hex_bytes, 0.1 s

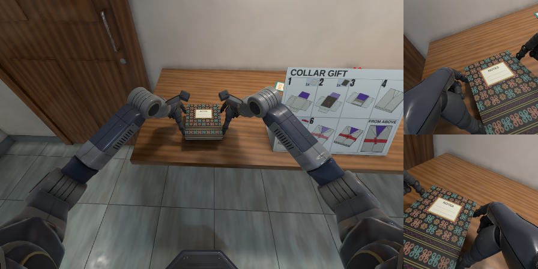R 82 501 491, -36 93 1, 0 0 100, 67, tips 13 -9 124, 15 102 124, 6 44 74, -10 40 66, -21 39 60. L -68 501 488, 36 93 1, 2 0 -100, 66, tips 13 9 124, 15 -102 124, 6 -43 74, -10 -41 66, -21 -39 60. Base. Head 0 50. Camera 564, 0 77 64, 100 0 0

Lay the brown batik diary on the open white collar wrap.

82372F7A08008008007658147FF7FB8017F180380080080080080080080080080081F8CE79F80080080054E800800800802815801800800800800800800800800800800800800800800
